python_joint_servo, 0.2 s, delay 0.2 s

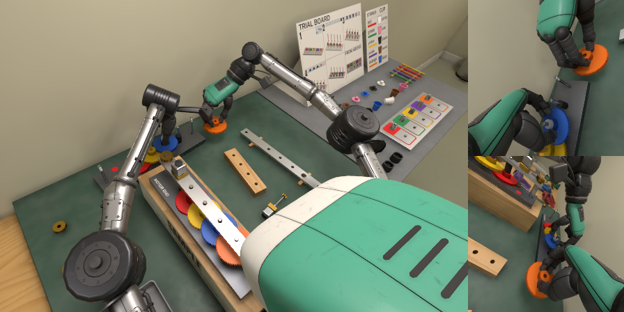R joints 123 34 -88 50 127 -84 -62, 688 -187 83, 1 5 -100, 17 98 5, 17, tips 16 34 125, 24 65 126, 6 66 125, -10 42 58, -22 41 53. L joints 120 7 -82 55 74 -72 14, 726 -31 71, 6 17 -98, -84 54 5, 30, tips 15 -23 124, 25 -66 125, 7 -69 125, -10 -42 61, -22 -40 54. Torso joints 82. Base. Camera 201 189 621, 48 -46 -75, -62 -78 8
right.servo_j([2.140, 0.598, -1.536, 0.873, 2.216, -1.460, -1.084])
right.gripper.move(0.017)
right.move_thumb(0.016, 0.034, 0.125)
right.move_index(0.024, 0.065, 0.126)
right.move_middle(0.006, 0.066, 0.125)
right.move_ring(-0.010, 0.042, 0.058)
right.move_little(-0.022, 0.041, 0.053)
left.servo_j([2.096, 0.120, -1.429, 0.964, 1.288, -1.249, 0.244])
left.gripper.move(0.030)
left.move_thumb(0.015, -0.023, 0.124)
left.move_index(0.025, -0.066, 0.125)
left.move_middle(0.007, -0.069, 0.125)
left.move_ring(-0.010, -0.042, 0.061)
left.move_little(-0.022, -0.040, 0.054)
torso.move(0.082)
base.move(0.000, 0.000, 0.000)

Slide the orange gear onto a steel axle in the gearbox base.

right.gripper.move(0.002)
right.move_thumb(0.015, 0.040, 0.123)
right.move_index(0.023, 0.062, 0.125)
right.move_middle(0.006, 0.063, 0.124)
right.move_ring(-0.010, 0.043, 0.057)
right.move_little(-0.022, 0.040, 0.053)
left.gripper.move(0.032)
left.move_thumb(0.015, -0.023, 0.125)
left.move_index(0.024, -0.070, 0.125)
left.move_middle(0.007, -0.071, 0.125)
left.move_ring(-0.010, -0.042, 0.065)
left.move_little(-0.021, -0.039, 0.059)
